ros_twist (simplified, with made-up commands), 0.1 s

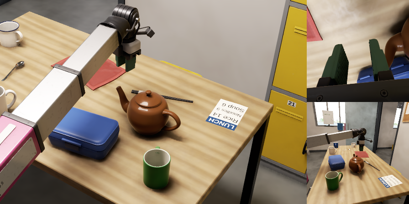R -152 913 151, 0 0 -100, 98 -17 0, 34. Camera 706 -290 1115, -42 68 -61, 84 55 4

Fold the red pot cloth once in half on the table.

twist: {linear: {x: -0.170, y: 0.092, z: -0.096}, angular: {x: -0.02, y: -0.02, z: 0.06}}
gripper: {position: 0.034}
